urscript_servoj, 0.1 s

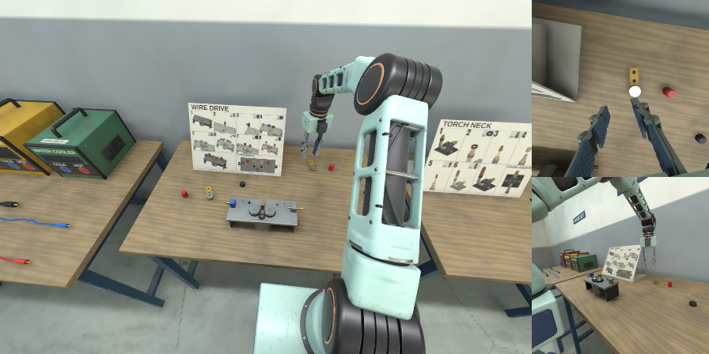R joints 8 50 17 71 -14 64 -14, 634 15 126, -4 0 -100, 41 -91 -1, 42. Torso joints 380. Base. Camera -4 142 692, 64 6 -76, 10 -100 0
servoj([0.1392, 0.8665, 0.2919, 1.2358, -0.2492, 1.1102, -0.2452])
rq_move(177)
set_torso([0.380])
set_base([0.000, 0.000, 0.0000])

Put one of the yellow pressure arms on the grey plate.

servoj([0.1285, 0.9963, 0.2467, 1.0564, -0.2266, 1.1227, -0.1529])
